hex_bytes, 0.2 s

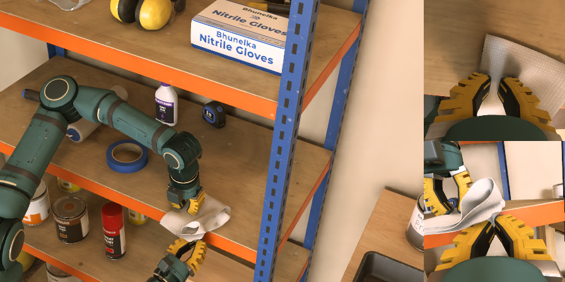R 8 1077 943, 60 -31 74, 78 0 -63, 1. L -18 1041 1035, 7 99 12, 87 0 -49, 14. Camera 2006, 3 63 78, 100 -4 0

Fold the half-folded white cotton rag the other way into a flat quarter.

800800800800800800FE0800800800800800800DF5
